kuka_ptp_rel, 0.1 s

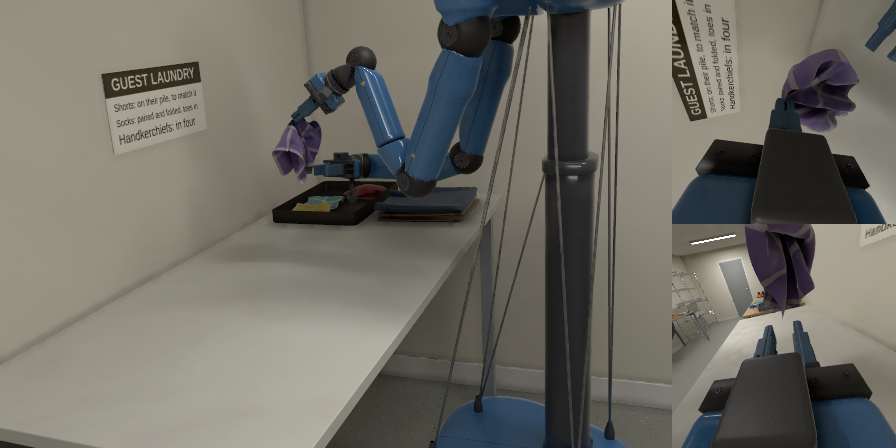R joints 3 10 82 98 -82 -89, 534 -17 224, 17 98 14, 99 -17 0, 27. L joints -26 19 137 -21 -103 -80, 549 79 389, 82 0 -57, -57 0 -82, 2. Torso joints 728. Base. Camera -244 1756 601, 38 -89 -27, -93 -37 -8

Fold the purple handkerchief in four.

R: PTP_REL {A1 -1.17, A2 1.05, A3 -1.43, A4 0.55, A5 -0.10, A6 -0.51}
L: PTP_REL {A1 -0.08, A2 -0.01, A3 0.08, A4 -0.08, A5 -0.05, A6 -0.01}
L: GRIP(0.0)
